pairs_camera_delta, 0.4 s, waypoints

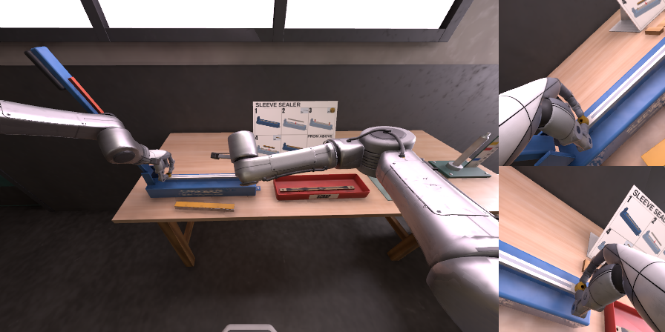R -22 33 672, -1 76 65, 14 -64 76, 4, tips 17 37 122, 19 65 123, 7 49 68, -11 47 60. L -325 38 664, -2 77 64, -15 63 -76, 4, tips 18 -38 122, 19 -66 123, 7 -49 67, -11 -47 61. Base. Head 0 40. Camera 550, 0 -76 -65

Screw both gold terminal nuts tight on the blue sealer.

R: position x=+1 y=-1 z=+0 rotation rx=-0.1 ry=+4.6 rz=+3.1 grip=-4 thumb thumb_x=+1 thumb_y=+15 thumb_z=-6 index index_x=+2 index_y=-15 index_z=-7 middle middle_x=+0 middle_y=+0 middle_z=+1 ring ring_x=+0 ring_y=+0 ring_z=+0 | L: position x=+1 y=-1 z=+0 rotation rx=+0.4 ry=+4.5 rz=+2.4 grip=-4 thumb thumb_x=+1 thumb_y=-11 thumb_z=-3 index index_x=+2 index_y=+13 index_z=-6 middle middle_x=+0 middle_y=+1 middle_z=+1 ring ring_x=+0 ring_y=+0 ring_z=+0 | base forward=+0 left=+0 turn_left=+0.0
